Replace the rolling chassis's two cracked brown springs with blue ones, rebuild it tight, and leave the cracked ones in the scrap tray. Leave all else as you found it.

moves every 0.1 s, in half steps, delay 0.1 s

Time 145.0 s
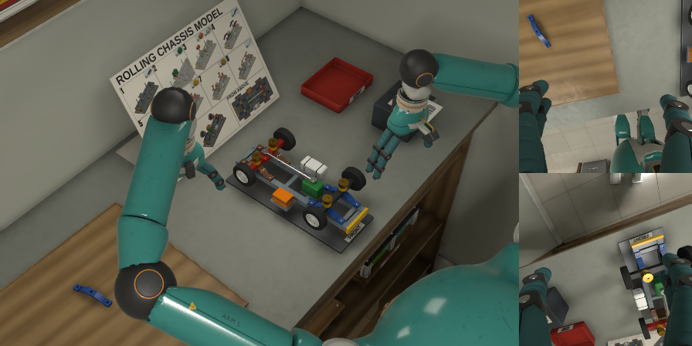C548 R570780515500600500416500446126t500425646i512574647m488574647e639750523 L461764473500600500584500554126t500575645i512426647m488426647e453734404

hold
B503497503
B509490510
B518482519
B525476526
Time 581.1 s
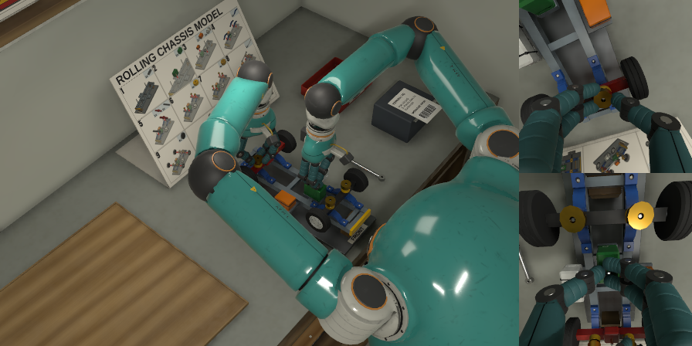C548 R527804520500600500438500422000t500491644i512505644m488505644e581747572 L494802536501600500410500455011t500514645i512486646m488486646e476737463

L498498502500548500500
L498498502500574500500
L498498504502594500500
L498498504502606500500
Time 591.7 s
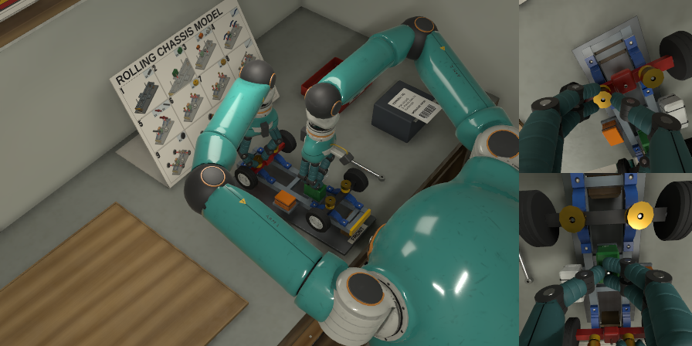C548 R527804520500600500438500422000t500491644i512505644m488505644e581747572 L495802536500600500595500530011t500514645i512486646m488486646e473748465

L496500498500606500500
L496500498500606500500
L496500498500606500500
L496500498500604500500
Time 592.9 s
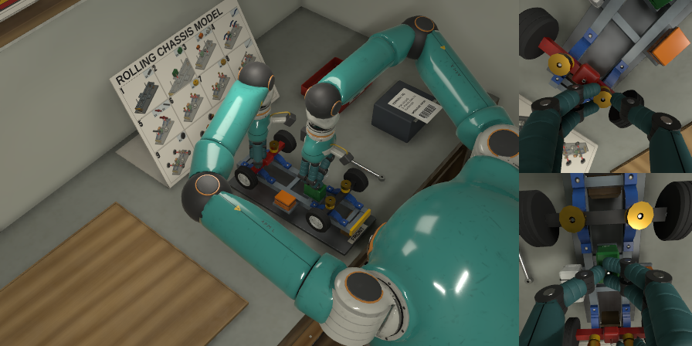C548 R527804520500600500438500422000t500491644i512505644m488505644e581747572 L494802535500600500501500400011t500514645i512486646m488486646e472753464

L498498502t500493497i500505498m500506498
L498490502500496500500t500501500i500499500m500499500
L498484500500488500500t500502500i500498500m500498500
L498482500500470500500t500502500i500497500m500497500
L500488500500448500500t500503500i500496500m500496500
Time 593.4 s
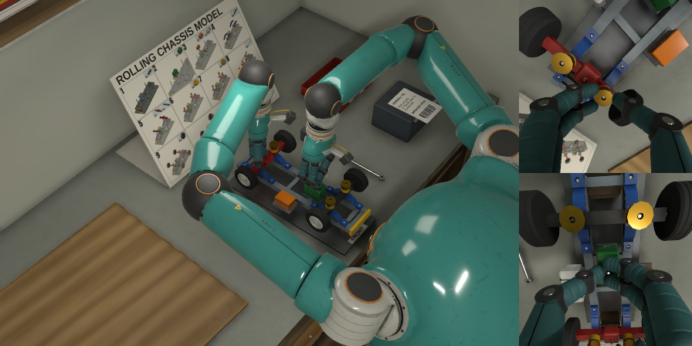C548 R527804520500600500438500422000t500491644i512505644m488505644e581747572 L494800535500600500504500400015t500516645i512484646m488484646e472752464

L500498500500420500500t500504500i500496500e502486500
L502500502500398500500t500504500i500497500m500497500e502484500
L502500502500388500500e504488502
L500500502500386500500e504490502
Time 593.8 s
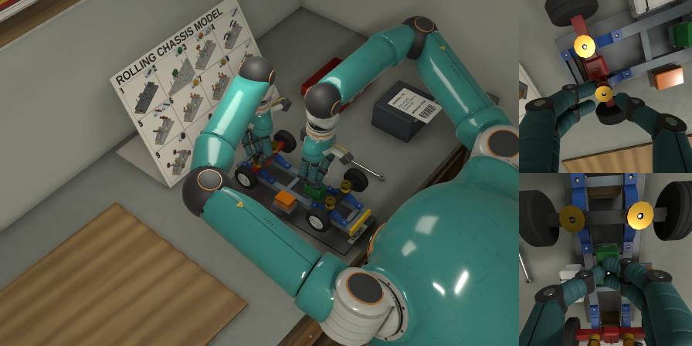C548 R527804520500600500438500422000t500491644i512505644m488505644e581747572 L495799535500600501557501418023t500520645i512480646m488480646e473749464

Ri500503502m500503502 L500498504500386498500
L500506502500386498500
L498500504500386500500
L498500502500386500500
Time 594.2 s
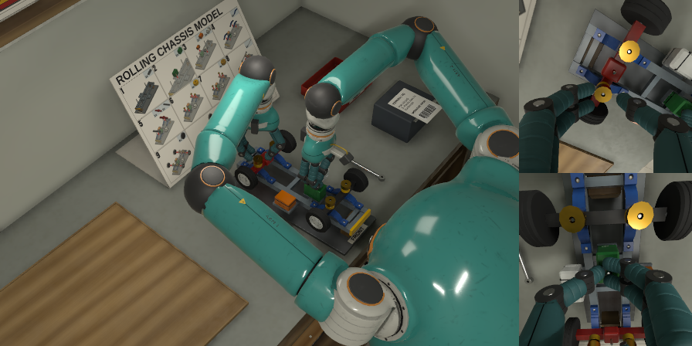C548 R527804520500600500438500422000t500491644i512505644m488505644e581747572 L495799536500600500599500489025t500522645i512480646m488479646e473747464

L498500502500384500500
L498500502500386500500
Ri500504502m500504502 L496502504500386500500e506482500
L496502502500386500500
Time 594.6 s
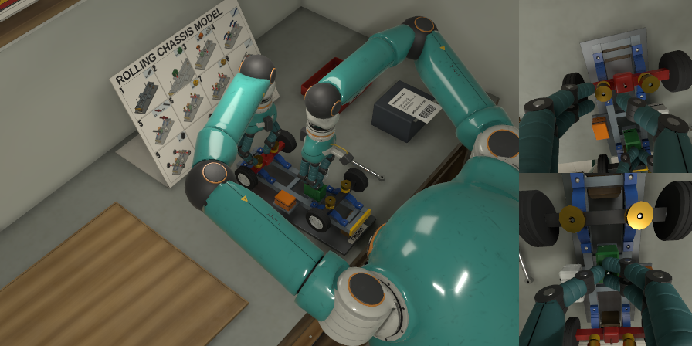C548 R527804520500600500438500422000t500491644i512505644m488505644e581747572 L495799536500600500574500568025t500522645i512480646m488479646e474745465

Rt500501500 L496500502500386500500
L496500500500386500500
L496500500500386500500
L496500498500386500500
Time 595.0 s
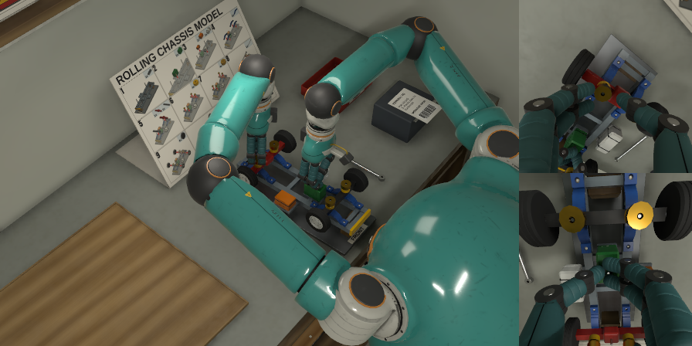C548 R527804520500600500438500422000t500491644i512505644m488505644e581747572 L494799537500600500498500600025t500522645i512480646m488479646e475742464

L496502498500386500500
L496502498500386500500
L496502498500386500500e506480496
L496504498500386500500e508478495
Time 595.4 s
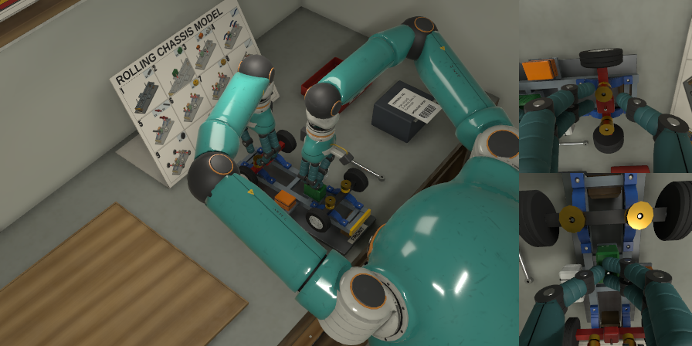C548 R527804520500600500438500422000t500491644i512505644m488505644e581747572 L494799536500600500423500564025t500522645i512480646m488479646e476739464

L498504498500386500500
L498510498500388498500
Rt500502500i500503502m500503502 L498504500502408500500
L498506498500434500500
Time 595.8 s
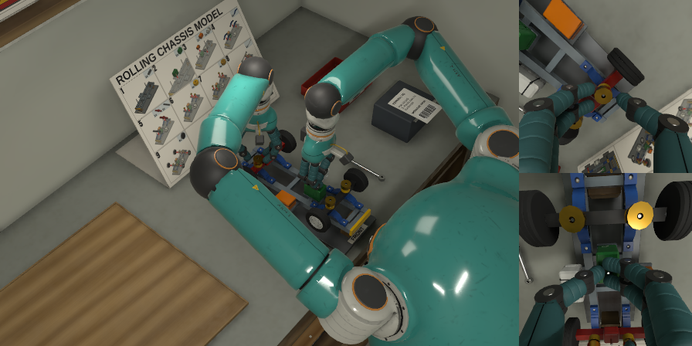C548 R527804520500600500438500422000t500491644i512505644m488505644e581747572 L494800536500600500401500485025t500522645i512480646m488479646e477735463

L500510498500466500500
L498514500500488500500
Rt500501500i500504502m500504502 L498512500
hold
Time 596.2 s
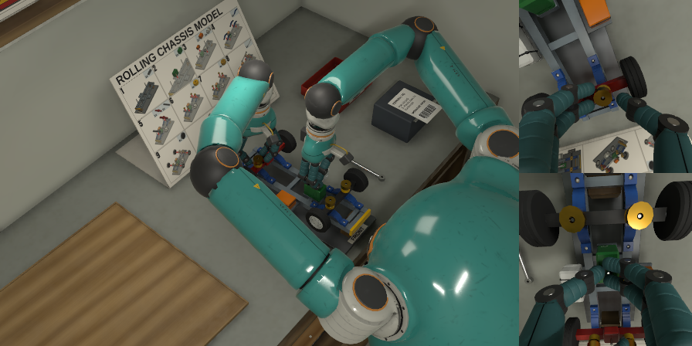C548 R527804520500600500438500422000t500491644i512505644m488505644e581747572 L493802535500600500411500455025t500522645i512480646m488479646e477735463

Rt500500501i500505502m500505502
hold
Rt500499500 Lt500497500i500504500m500504500
Lt500496500i500505500m500505500
hold
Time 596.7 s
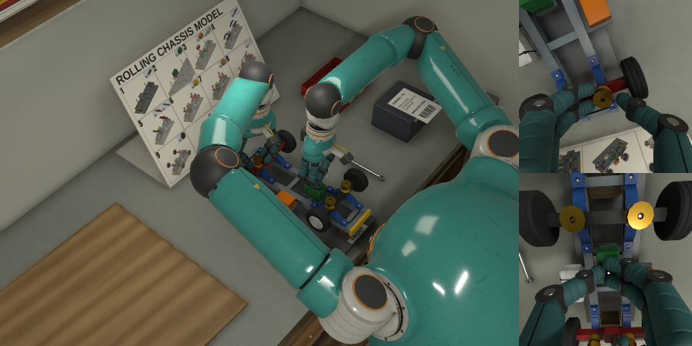C548 R527804520500600500438500422000t500491644i512505644m488505644e581747572 L494802535500600500411500455022t500520645i512481646m488481646e477735463

Rt500502500i500503502m500503502 Lt500496500i500505500m500505500
Rt500505498i500501501m500501501 Lt500496501i500499500m500499500
Rt500509497i500498500m500498500 Lt500496501i500499500m500499500
Lt500497498i500505498m500505498
Lt500490495i500512496m500512496
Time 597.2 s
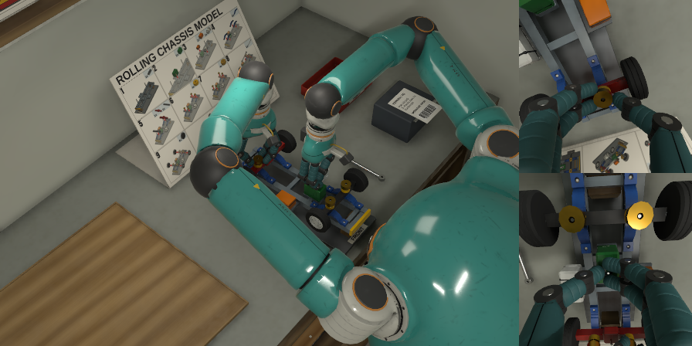C548 R527804520500600500438500422000t500490644i512505643m488504643e581747572 L494802535500600500411500455017t500516646i512482647m488482647e477735463

Rt500507497i500499500m500499500 Lt500483491i500518493m500518493
Rt500505498i500501501m500501501 Lt500481490i500517493m500517493
Rt500504499i500502502m500502502 Lt500481491
Rt500503500i500503502m500503502 Lm500516494
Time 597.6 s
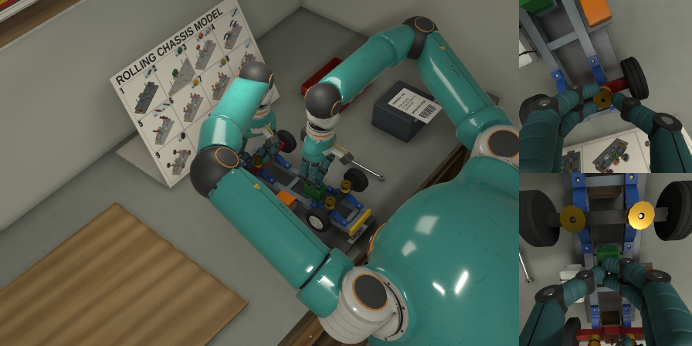C548 R527804521500600500438500422000t500491644i512503643m488503643e581747572 L494802535500600500411500455012t500515645i512486646m488485646e477735463

Rt500502500i500504502m500504502
Rt500501500
Ri500505502m500505502
Rt500499500i500506502m500506502
Rt500499501i500506503
Rm500506503
Rt500502500i500504502m500504502
Rt500504498i500502501m500502501 L498500500500510500500
Rt500503499i500503502 L496500500500528500500
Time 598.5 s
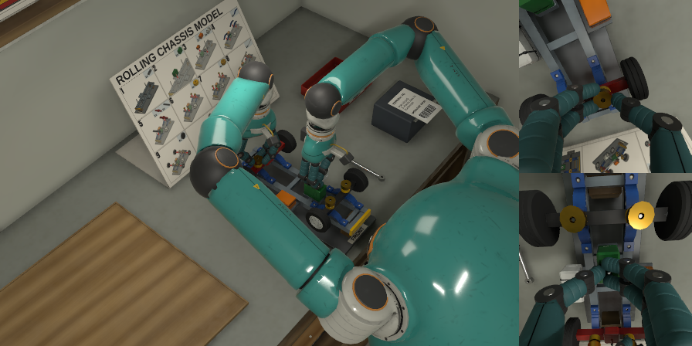C548 R527804521500600500438500422000t500491644i512504643m488504643e581747572 L494802535500600500411500455012t500515644i512486646m488485646e477735463

L496500502500552500500
Rt500505498i500502501m500501501 L496500502500572500500
Ri500501501 L498500502500584500500
L498500502500588500500
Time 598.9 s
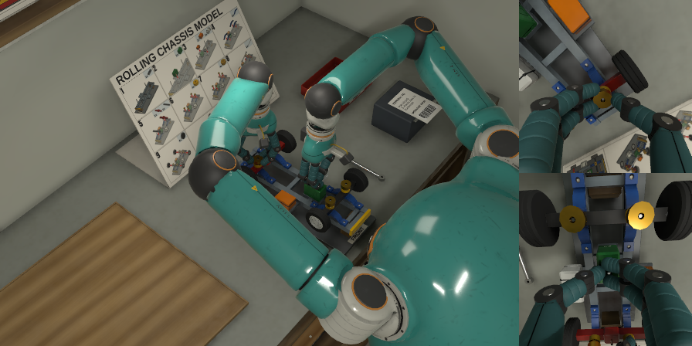C548 R527804521500600500438500422000t500491644i512503643m488504643e581747572 L493802536500600500401500489012t500514644i512486646m488485646e476737463

Rt500506498m500500501 L498500504498590500500
L500500502500590500500
L500500502500590500500
L500500502500588500500
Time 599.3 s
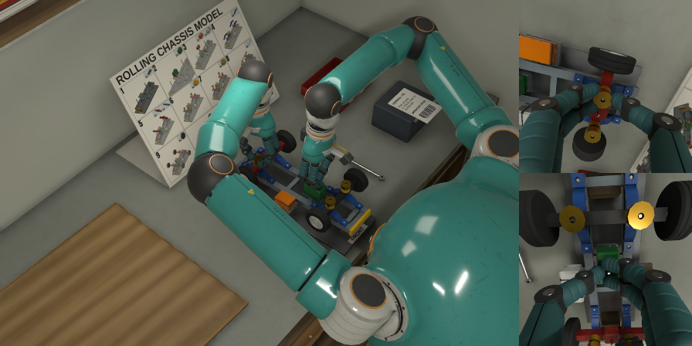C548 R527804520500600500438500422000t500491644i512503643m488504643e581747572 L494802536500600500415500553012t500514644i512486646m488485646e475740464

Rm500501501 L500500502500590500500e500504502
Rt500505498i500502501 L502500500500590500500
Rm500502501 L502500500500588500500
L502500500500590500500
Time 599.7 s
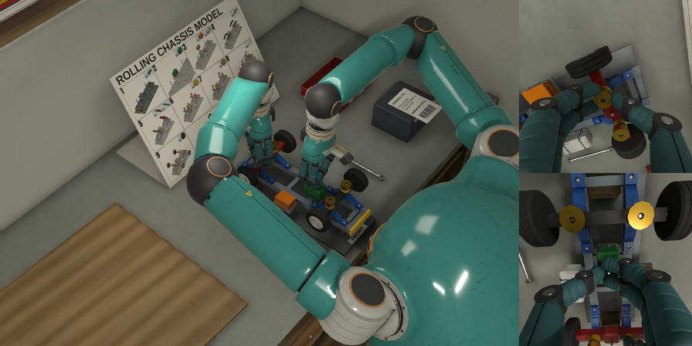C548 R527804520500600500438500422000t500491644i512503643m488504643e581747572 L494802536500600500466500594012t500515644i512486646m488485646e475742464

Rt500504499 L502500500500590500500
Rt500505498m500501501 L502500500500590500500
Rt500506498i500501501 L502500498500588500500
Rm500500501 L500500498500590500500t500484492i500512496m500515494
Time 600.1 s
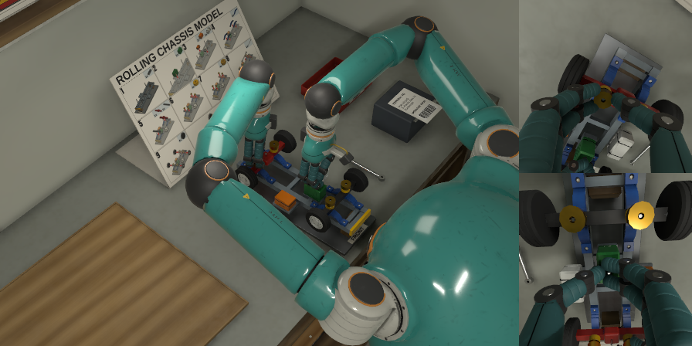C548 R527804521500600500438500422000t500491644i512503643m488504643e581747572 L494802537500600500532501595012t500515645i512486646m488485646e474745465

L500500498500590500500t500486494i500510497m500512495
L500500498500590500500t500484493i500512496m500514495
L500500498500588500500t500487495i500510497m500512496
L500500498500588498500t500487494
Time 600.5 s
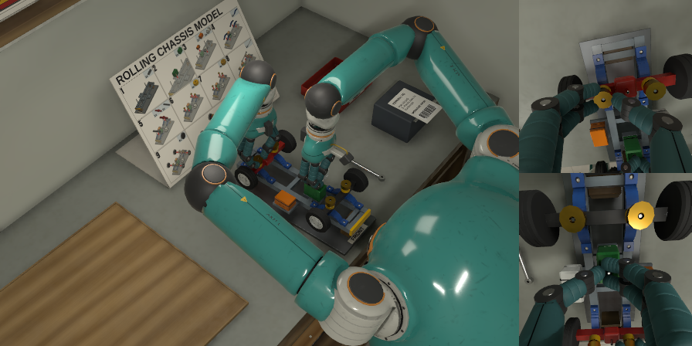C548 R527804520500600500438500422000t500491644i512503643m488504643e581747572 L495802536499600500584501554012t500515645i512486646m488485646e474747465

Rt500505498i500502501m500501501 L500500498500590498500
Rm500502501 L500500498500590500500t500486494e498502498
Rt500504499 L498500498500590500500e498500498
L498500498500590500500
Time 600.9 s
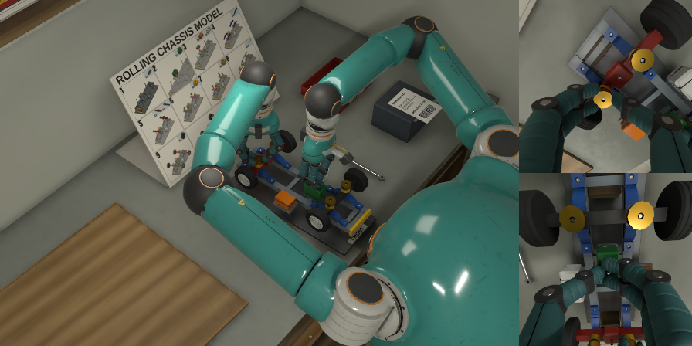C548 R527804520500600500438500422000t500491644i512503643m488504643e581747572 L495802536500600500600500492013t500515645i512486647m488485647e473748464

Rt500505498m500501501 L498500498500578500500t500485493i500512495m500513495
Rt500506498i500501501 L498500500500562500500
L498500500500540500500t500484493
hold
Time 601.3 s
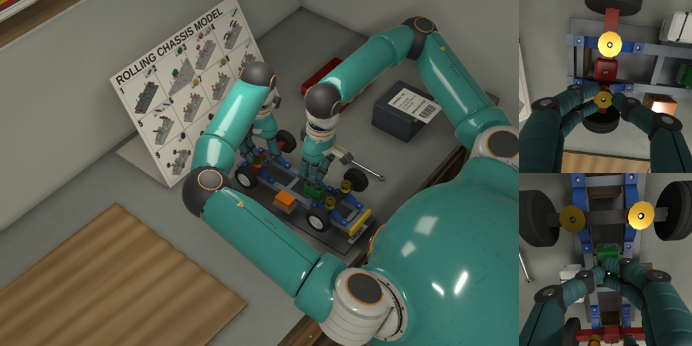C548 R527804521500600500438500422000t500491644i512503643m488504643e581747572 L495802536500600500579501439012t500515645i512486646m488485647e472750464

Lm500514494
Lt500483492i500512495
Lm500515494
L498500500500508498500t500482492i500513495
L498500500500522498500t500482491
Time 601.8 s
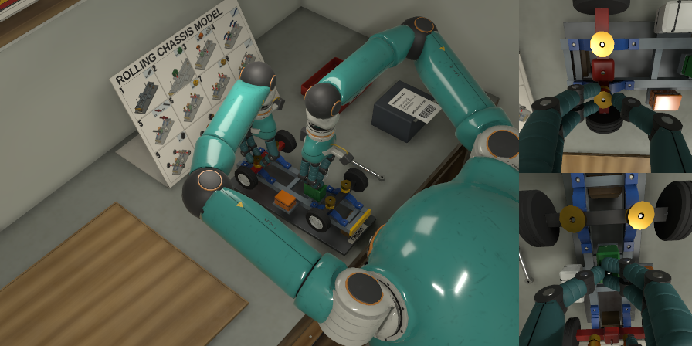C548 R527804521500600500438500422000t500491644i512503643m488504643e581747572 L495802536500600501574501433012t500515645i512486646m488486646e472750464

L498500500500540500500t500481491
L498500500500556500500i500514495m500516494
L496500500500566500500i500514494m500516493
Rt500505498i500502501 L496500500500570500500
